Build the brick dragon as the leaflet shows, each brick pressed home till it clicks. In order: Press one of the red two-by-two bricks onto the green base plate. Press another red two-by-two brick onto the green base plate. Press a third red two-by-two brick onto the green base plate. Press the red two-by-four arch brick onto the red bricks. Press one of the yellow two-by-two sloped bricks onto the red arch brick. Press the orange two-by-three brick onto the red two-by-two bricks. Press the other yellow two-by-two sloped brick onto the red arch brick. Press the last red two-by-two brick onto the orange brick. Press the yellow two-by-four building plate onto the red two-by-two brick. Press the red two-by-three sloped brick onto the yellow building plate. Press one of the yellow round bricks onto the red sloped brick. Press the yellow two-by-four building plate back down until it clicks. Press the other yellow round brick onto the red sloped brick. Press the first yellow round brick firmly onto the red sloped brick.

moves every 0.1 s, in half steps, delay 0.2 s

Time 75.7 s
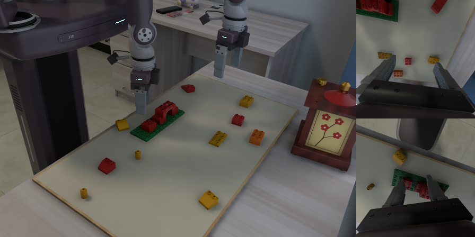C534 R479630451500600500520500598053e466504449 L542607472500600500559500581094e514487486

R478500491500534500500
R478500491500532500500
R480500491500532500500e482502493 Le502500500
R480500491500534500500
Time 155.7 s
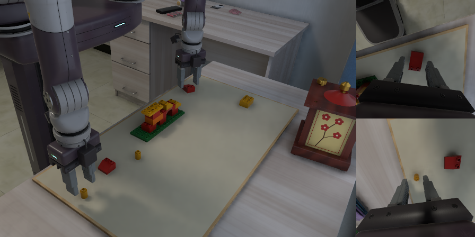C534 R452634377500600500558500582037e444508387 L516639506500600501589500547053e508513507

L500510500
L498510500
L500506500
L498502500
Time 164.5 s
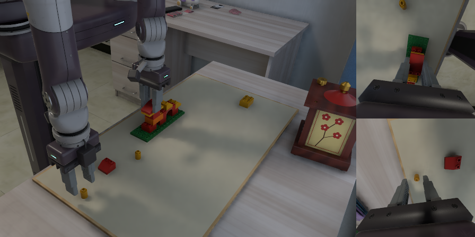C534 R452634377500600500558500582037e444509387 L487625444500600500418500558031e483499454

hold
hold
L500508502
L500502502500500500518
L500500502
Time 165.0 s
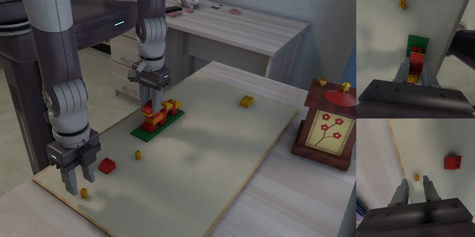C534 R452634377500600500558500582037e444509387 L487625444500600500418500558032e483499454

hold
hold
L498496502
L498488502
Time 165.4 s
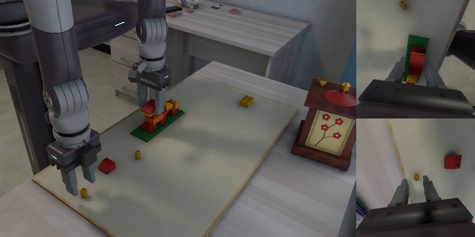C534 R452634377500600500558500582037e444508387 L487625444500600500418500558049e483499454

L500480502e493484516
L500468502
L502458504
L515458513
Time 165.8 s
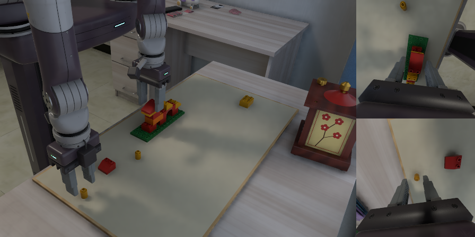C534 R452635377500600500558500582037e444509388 L487621444500600500418500558049e482495457

L533464522
L551474530
L560486537
L564488539
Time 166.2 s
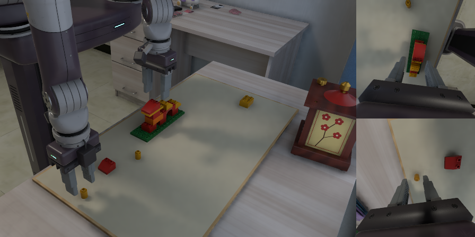C534 R452634377500600500558500582037e444509388 L494613448500600499419500558049e486488464

L564486541
L562486539
L562486537
L564488537
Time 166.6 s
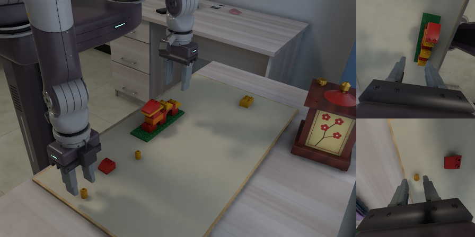C534 R452634377500600500558500582037e444509388 L509610457499600499418500558049e495486472

L564492539
L564494539
L564492537
L559490535
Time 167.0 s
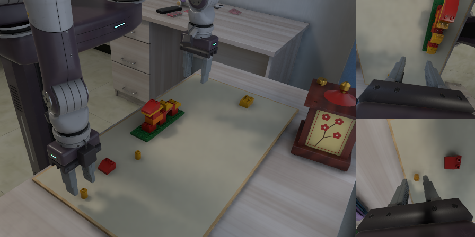C534 R452634377500600500558500582037e444509388 L524608465499600499418500558049e502486480

L555488534
L549490530
L545492526
L537494522
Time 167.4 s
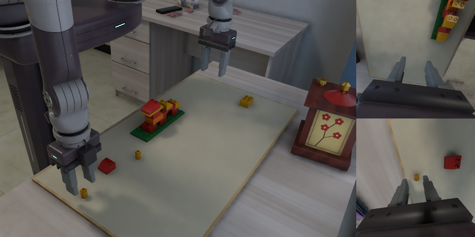C534 R452634377500600500558500582037e444508388 L535606471499600499418500558049e508486486

L529494519
L521494513
L514496509
L506498504
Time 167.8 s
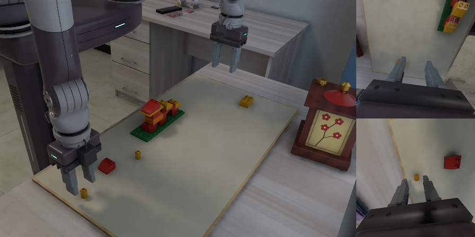C534 R452634377500600500558500582037e444509388 L541605474500600500418500558049e511487489

hold
L498500502
hold
hold
R500502502
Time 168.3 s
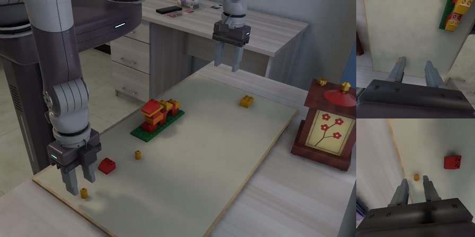C534 R452634377500600500558500582037e444509388 L542605475500600500418500558049e511487489

R500506502
R500512502
R498518502
R500520502
R500518502500500498500
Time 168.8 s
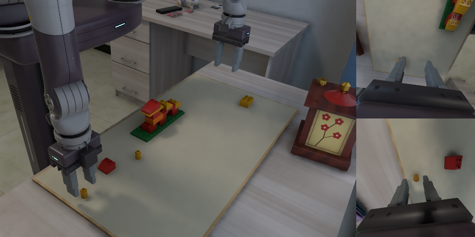C534 R453637377500600500558500582037e445511387 L542605475500600500418500558049e511487489

R498516502
R498514500
R500510500
R500506502
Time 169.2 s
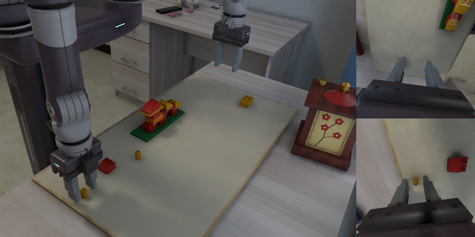C534 R453641377500600500558500582037e446515386 L542605475500600500418500558049e511487489

Re506502494
hold
hold
hold
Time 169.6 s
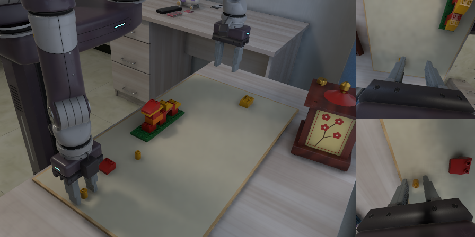C534 R453642377500600500558500582037e446516386 L542605475500600500418500558049e511487489

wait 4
R500498502500500500486
hold
hold
R498500502
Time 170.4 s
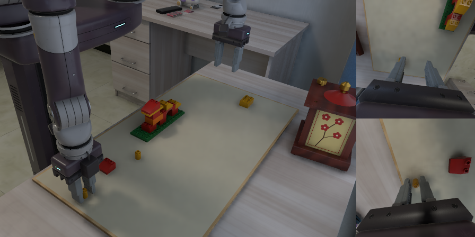C534 R453642377500600500558500582023e446516386 L542605475500600500418500558049e511487489

R498500502500500500477
hold
hold
hold
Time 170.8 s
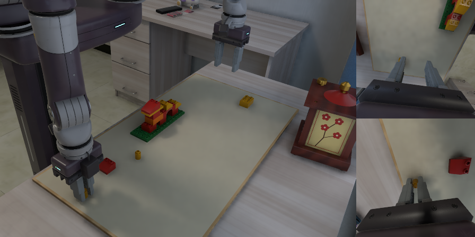C534 R453643378500600500558500582015e446516386 L542605475500600500418500558049e511487489

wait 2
R500488502
R500478502
R500468500
R498458500
R500444502
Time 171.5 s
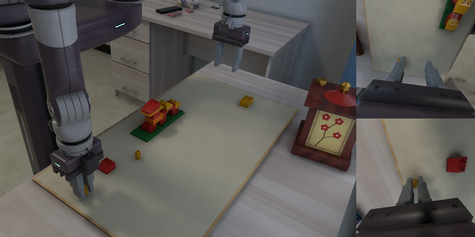C534 R453638378500600500558500581015e445512387 L542605475500600500418500558049e511487489

R504440508
R513448529
R522462551
R527474561
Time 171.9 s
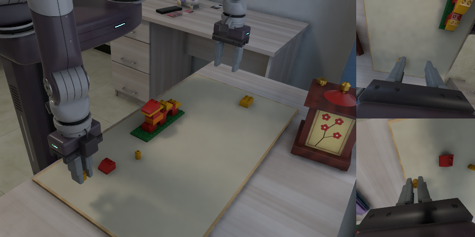C534 R454626380500600500558500581015e444501392 L542605475500600500418500558049e511487489

R531484563
R531488567
R531488569
R531486569
